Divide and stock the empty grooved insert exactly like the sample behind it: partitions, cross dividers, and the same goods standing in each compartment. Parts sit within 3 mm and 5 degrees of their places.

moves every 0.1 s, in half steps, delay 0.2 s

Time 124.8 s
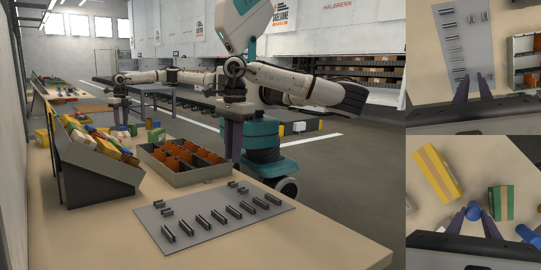C515 R392591625500600500549500587047e459520657 L523572449500600500448500586024e594524433

R502432496
R510408489
R532414468500504500500
R555434449500508500500
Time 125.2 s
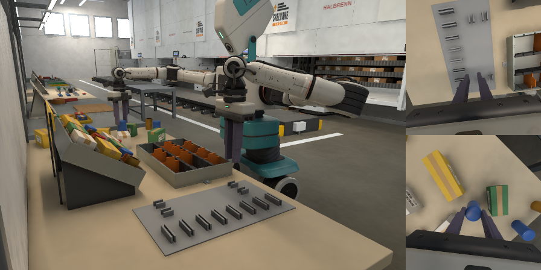C515 R392581624500600500549500587047e460517657 L523572449500600500448500586024e594524433

R571460436500514500500e514478515
R578478429499520498500
R582488424499522498500
R581492423499520498500
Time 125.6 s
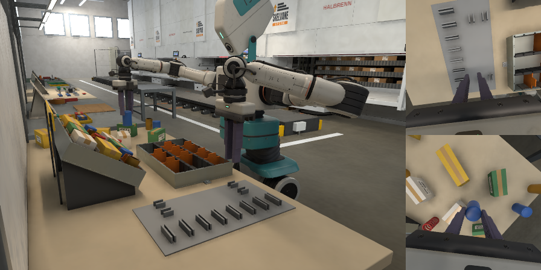C515 R404568613499600500556500583047e462512660 L524572449500600500448500586024e594524433

R581494423498520497500
R581494423498522497500
R583494422499522498500e491478475
R583494422499520498500
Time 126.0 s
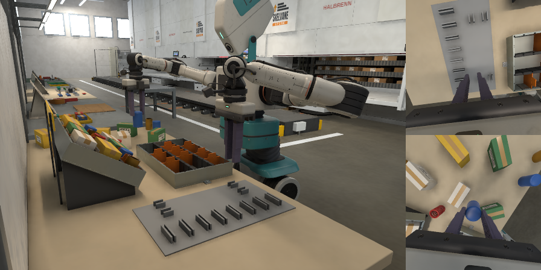C515 R422566596499600500568500573047e462510659 L523572449500600500448500586024e594524433

R582494424499520498500
R582494424499522498500
R581494423499520498500
R578496425499518498500e487472442
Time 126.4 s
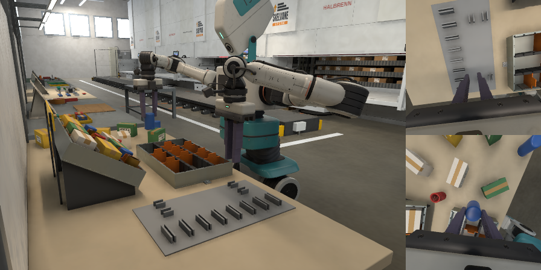C515 R440565579499600501579500561047e460505653 L523572449500600500448500586024e594524433

R566510440499512498500e490480450
R546524457e490494461
R524526478e493504481
R507522493e495506496
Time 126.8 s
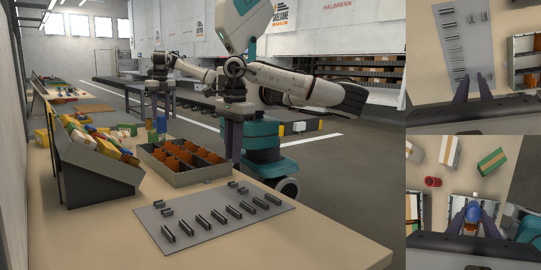C515 R455566565499600501585500552047e457500641 L524572449500600500448500586024e594524433

R502514499
hold
hold
R500500500
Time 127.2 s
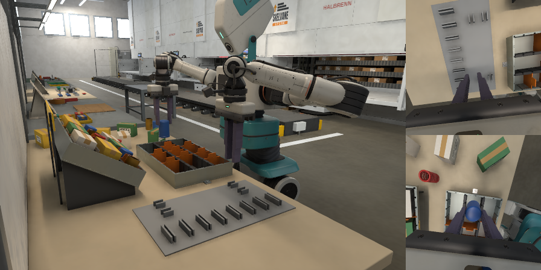C515 R457570563500600500585500552047e456501638 L523572449500600500448500586024e594524433

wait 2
R500514500
R500532500
R500550500
R498562501
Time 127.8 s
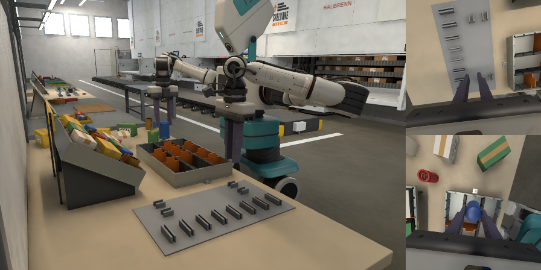C515 R457574563500600500585500552047e455502638 L523572449500600500448500586024e594524433

R500564500
R500556500
R500538500
R500522500
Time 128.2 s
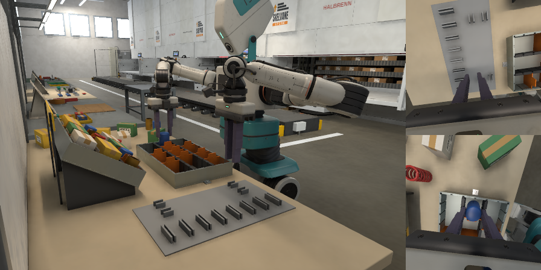C515 R457587563500600500585500552047e453509637 L523572449500600500448500586024e594524433

R500510500
R500502500
hold
hold
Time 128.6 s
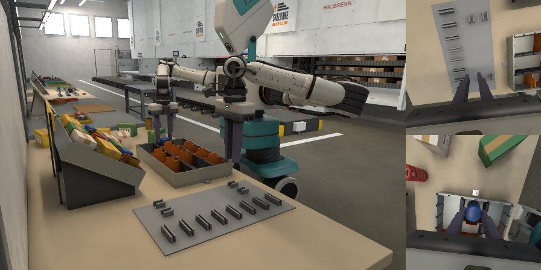C515 R457590563500600500585500552047e452510637 L523572449500600500448500586024e594524433

R500500500500500500516
hold
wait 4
R500492500
R500478500
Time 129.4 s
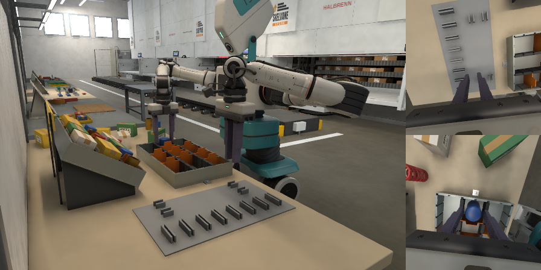C515 R457590563500600500585500552063e452510637 L523572449500600500448500586024e594524433

R490460499e507478507
R473442495e508472502
R448446493500500500504e505480497
R422468488
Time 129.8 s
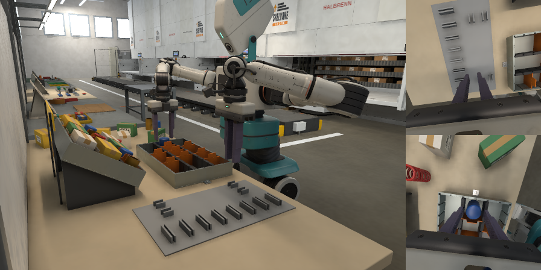C515 R456586563500600500585500552063e453508637 L524572449500600500448500586024e594524433

R406488486500500500509
R402496486
R401498485
R401498485
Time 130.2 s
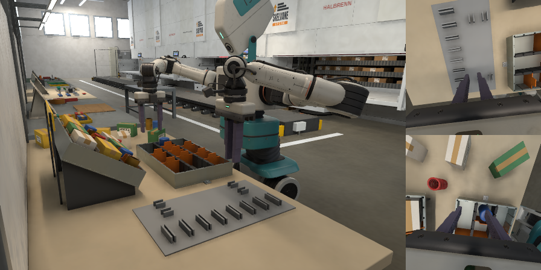C515 R441578561501600500585500552072e453506635 L523572449500600500448500586024e594524433

R399500486
R399502486
R414506488
R440516491
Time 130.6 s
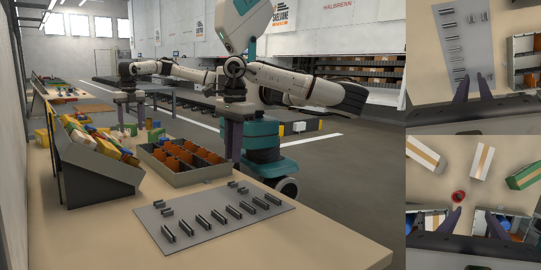C515 R419577558501600500585499552072e451509625 L523572449500600500448500586024e594524433

R465522494
R486520497
R497514499
R500508500
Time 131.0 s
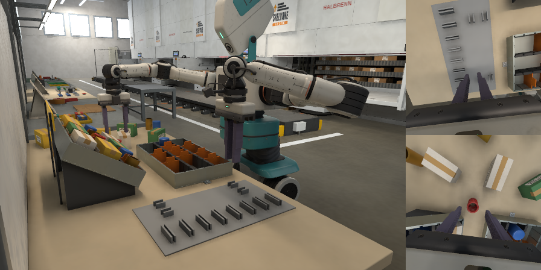C515 R405580556501600500585499552072e450512616 L523572449500600500448500586024e594524433

hold
R498502501
hold
hold
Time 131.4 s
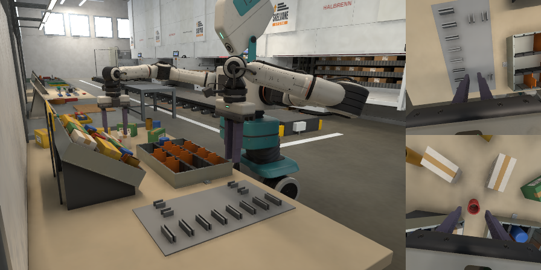C515 R405582556500600500585500552072e450513616 L523572449500600500448500586024e594524433

hold
R500510500e500494496
R498522501e499502498
R500534500
R501542502
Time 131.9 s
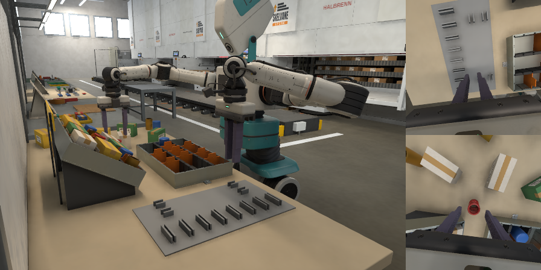C515 R405583556500600500585500552072e450513616 L523572449500600500448500586024e594524433

R499534503
R498522501
R500510500
hold
